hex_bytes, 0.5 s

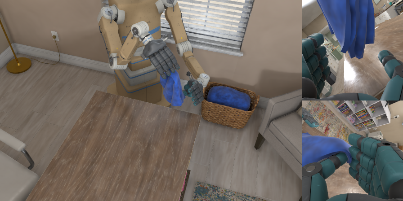R 97 999 1143, 58 53 -62, 1 -76 -65, 0, tips 0 -25 177, 43 2 183, 14 2 183, -14 2 183, -43 1 183. L 198 1255 1181, -56 -20 -81, -71 61 34, 118, tips 0 73 181, 43 -71 183, 14 -71 183, -14 -71 183, -43 -71 183. Camera 2145, 0 73 68, 100 0 0

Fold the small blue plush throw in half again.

7FF800800800800800FFF80080080080080080080080080080080080080080080082280384F8008008003D7800800800800800800800800800800800800800800800
